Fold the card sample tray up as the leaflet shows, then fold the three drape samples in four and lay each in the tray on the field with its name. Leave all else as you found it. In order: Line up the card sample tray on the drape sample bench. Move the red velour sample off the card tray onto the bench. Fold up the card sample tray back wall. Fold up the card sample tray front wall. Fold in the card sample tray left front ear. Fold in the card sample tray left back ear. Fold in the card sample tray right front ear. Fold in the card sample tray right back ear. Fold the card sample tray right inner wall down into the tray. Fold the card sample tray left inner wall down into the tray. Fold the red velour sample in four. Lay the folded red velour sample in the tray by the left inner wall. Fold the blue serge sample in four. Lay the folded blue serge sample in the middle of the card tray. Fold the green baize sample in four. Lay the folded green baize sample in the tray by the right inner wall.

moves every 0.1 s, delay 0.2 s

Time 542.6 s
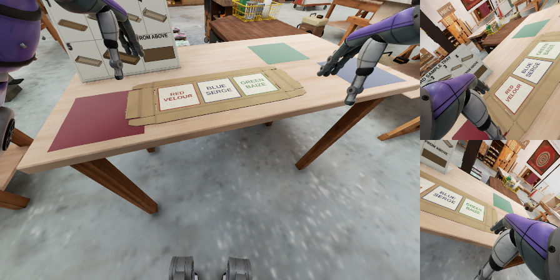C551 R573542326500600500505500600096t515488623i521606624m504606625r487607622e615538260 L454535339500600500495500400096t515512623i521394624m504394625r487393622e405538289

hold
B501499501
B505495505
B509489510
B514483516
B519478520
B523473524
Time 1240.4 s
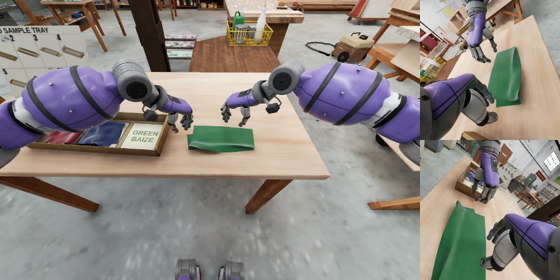C551 R523591348500600506410497544040t515519624i521574626m504574625r487575621e598542282 L475591339486599501417489445020t515471625i521436625m504436625r488435622e399545284

R489518508500490499500 L501517505499509504500
R493518507500493499500 L502518504500508503500
R494519506500493499500 L503518503500507503500
R496515504 L502515502
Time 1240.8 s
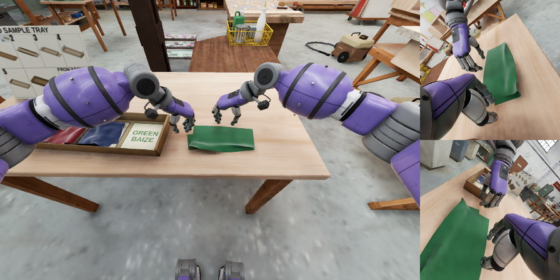C551 R517597353501600505404499527040t515519624i521574626m504574625r487575621e588545289 L475597342480598501410482460020t515471625i521436625m504436625r488435622e403546288

R499512500 L500511501
R501509499 L499509500501501500500
R500508499 L500507500e499500500
R500505500500500500500 L499505500500500500500
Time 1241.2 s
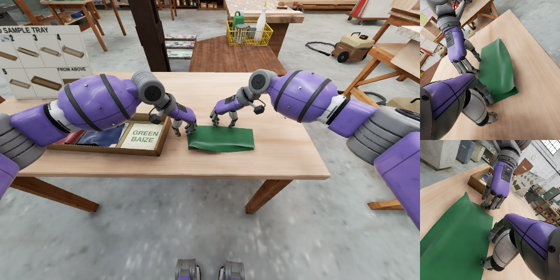C551 R515604354501600505402500522040t515519624i521574626m504574625r487575621e583549291 L475603342478598503408480465020t515471625i521436625m504436625r488435622e406549289

R501505500
hold
R501505500i500501500 Li500497501
Rt500500501
L499504502500501501500
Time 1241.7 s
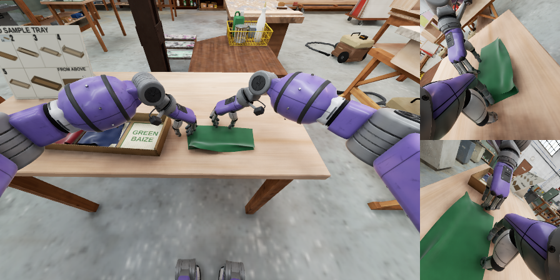C551 R515604354500600505402499522040t515519624i521574625m504574625r487575621e583549291 L476603343479598503408481465020t515471625i521437625m504436625r488435622e405548289

Ri501501500 L500504506500502501500
L501504508500502501500i501496502
L501503509500502501500i501494502
L501503509501502501500
L501503510501502501500i500491502
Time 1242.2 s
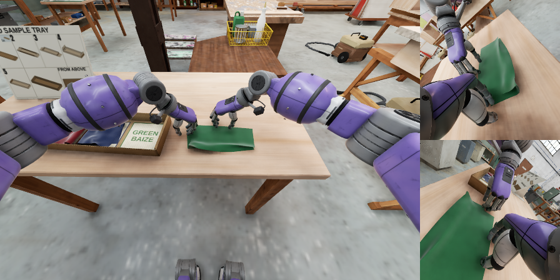C551 R515603354501600505402500522039t515520625i521574625m504574625r487575621e583549291 L476603345478598504407481467018t515471625i521440624m504436625r488435622e407549291

L502503510500503501500i500490502
Ri500501501 L503504509500504500500i500490502
Rt499499500i499501501 L503504509500504500500i500490502
L503504508500504501500i500490502
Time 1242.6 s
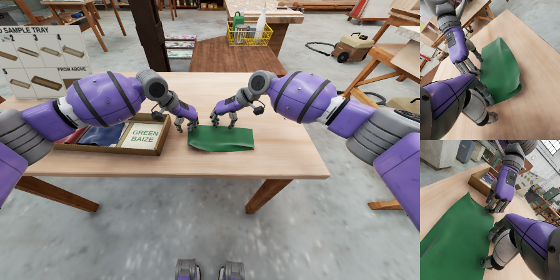C551 R515603354501600505402500522039t515520625i522574625m504574625r487575621e583549291 L477603348478597506406481471019t515471625i521439625m504436625r488435622e410549292

L503504509500504501500i500489503
Rt500499500 L503504508500503500500
L502505506500502500500i500489503
L500505503i500488502
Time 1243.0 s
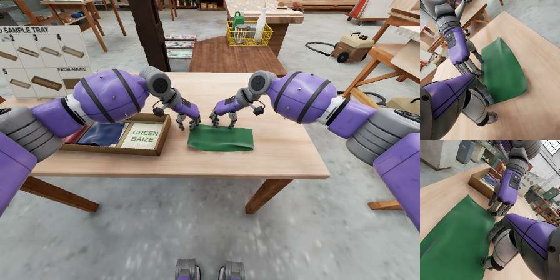C551 R515603354501600505402499522040t515519625i521574626m504574625r487575621e583549291 L478603351479597507405481476019t515471625i521438625m504436625r488435622e412549294

Ri500502500
hold
Li500488502
L500505502
R501505501500499500500 L500505503500500501500
R500505501500498500500i501501500 L501505505500501501500i501488502
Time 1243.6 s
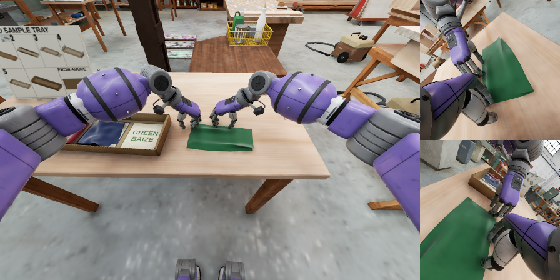C551 R515603354501600505402499522040t515520624i521574625m504574625r487575621e583549291 L479603352479598508404481478020t515471625i521437625m504436625r488435622e413549295

R500505500499497500500 L501505505
R500505500499497500500t500498500 L501505505500501501500i501488501
L500505505i500488501
R501504501500498500500 L500505505500501500500
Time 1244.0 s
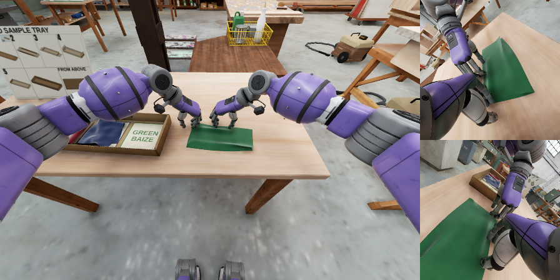C551 R515603354501600505402500519040t515519624i521575625m504574625r487575621e582549292 L479603354479597508404481479020t515471625i521436626m504436625r488435622e415549295

R501504501500497500500 L501505505499501500500
Rt499499500i500501500 L501505504
L500505503500500501500i500491502
hold
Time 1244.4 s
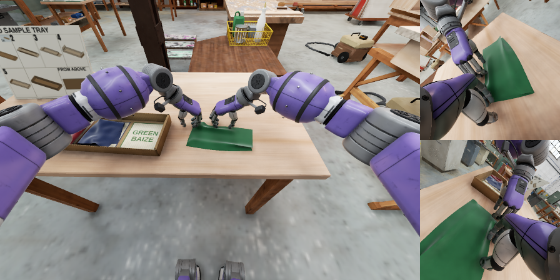C551 R515603354500600505401500516041t516519624i521575625m504574625r487575621e582549292 L480603355480598508404482481021t515471625i521434625m504436625r488435622e416549296

Rt498499500
Li500492503
hold
R501503502500504500500 Li500492502
R501503503500507500500t498500500 Li500492501
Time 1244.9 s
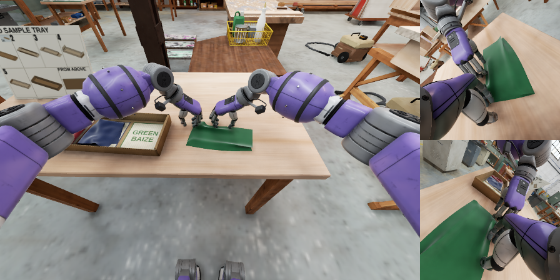C551 R515604354500600505401500515041t515519624i521575625m504574625r487575621e582549292 L480602356480598508404482481021t515471625i521435626m504436625r488435622e416549296

R502502504500509500500t499499500
R502499504499508500500t500504500i500498500m500499500r500495500e504495499 L498503501
R501495503t501507500i499496500m500498500e503493500 L496496500499499499500
R500490501 L495489499498497497500i500493501
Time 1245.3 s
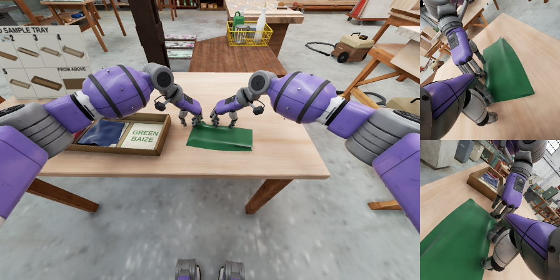C551 R515603355501600505403500526040t514519624i521575625m504574625r487574621e583549291 L480602355480598508404481481021t515471625i521434626m504436625r488435622e416549296

R500487500t500497500i500501500m500501500r500504500 L495483498498497496500i500499500
R500488499 L496483498499497497500i500506499
R500493500 L498490499i500508499
Ri500501500 Li500506499
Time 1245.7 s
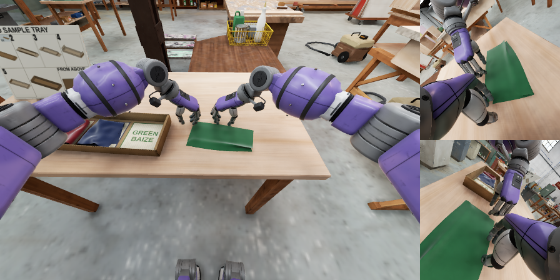C551 R515599355501600505404500527037t515521624i521573625m504574625r487574622e584546291 L478597355484599505404485478024t515471625i521430627m504436625r488435622e413547295

hold
hold
R499499493499499500500t500495500i500505500m500505500r500505500 L498493497501494495500
R497497487498497500500t500490500i500511500m500510500r500510500 L495486494502488491500
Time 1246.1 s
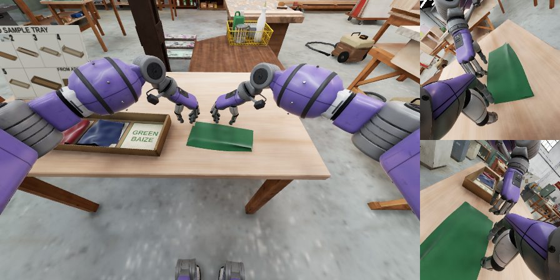C551 R515598355501600505404500527040t515519624i521574625m504574625r487575621e584546291 L478596354484599505404486477021t515471625i521436626m504436625r488435622e413547294

R496496483498496501500t500485500i500515500m500515500r500515500 L492483491502485489500
R495496483498496501500t500483500i500517500m500517500r500516500 L493483491502484488500e474496481
R496497484498497500500t500482500i500517500m500517500r500516500 L493484492502484488500
R496497484497496500500t501488500i500508501m500512500r500512500 L493483493502484489500
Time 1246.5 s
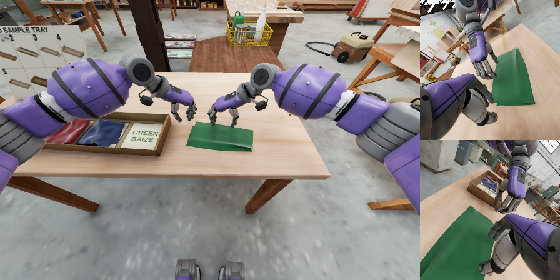C551 R514597349500600502403499522071t515504624i521590626m504590625r487591622e586546290 L476590352497600506409500459021t515471625i521436626m504436625r488435622e404546288

R496498484497496501500t501493500i500504500 L494484493502485489500
R496498484497496501500t500498500i500502500 L494485493502486489500
R498498490 L496491496501491493500
hold
